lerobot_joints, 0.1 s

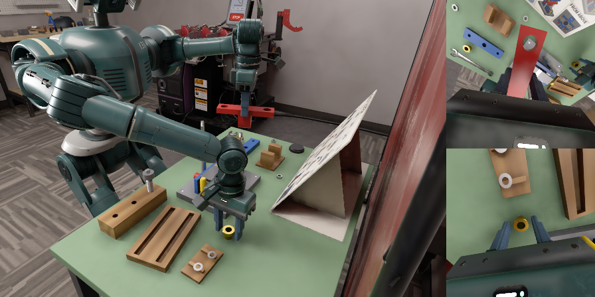R joints 95 18 -121 62 -71 66 -51, 578 -150 25, 0 0 -100, -100 0 0, 44. L joints 97 28 -80 91 -84 103 -94, 475 103 230, 0 0 -100, 37 -93 0, 38. Torso joints 356. Base. Camera 827 -572 522, -47 74 -49, 84 54 1
{"right_j1.pos": 95.0, "right_j2.pos": 18.1, "right_j3.pos": -121.4, "right_j4.pos": 62.4, "right_j5.pos": -70.8, "right_j6.pos": 66.5, "right_j7.pos": -50.9, "right_grip.pos": 40, "left_j1.pos": 96.7, "left_j2.pos": 28.1, "left_j3.pos": -79.8, "left_j4.pos": 91.2, "left_j5.pos": -83.6, "left_j6.pos": 103.1, "left_j7.pos": -93.8, "left_grip.pos": 34, "t1.pos": 356.4, "forward.pos": 0.0, "left.pos": 0.0, "turn_left.pos": 0.0}

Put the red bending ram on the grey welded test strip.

{"right_j1.pos": 95.2, "right_j2.pos": 18.2, "right_j3.pos": -121.4, "right_j4.pos": 62.8, "right_j5.pos": -70.8, "right_j6.pos": 66.4, "right_j7.pos": -50.7, "right_grip.pos": 40, "left_j1.pos": 99.5, "left_j2.pos": 24.6, "left_j3.pos": -82.4, "left_j4.pos": 90.5, "left_j5.pos": -81.1, "left_j6.pos": 101.3, "left_j7.pos": -99.0, "left_grip.pos": 25, "t1.pos": 356.0, "forward.pos": 0.1, "left.pos": 0.1, "turn_left.pos": 0.0}
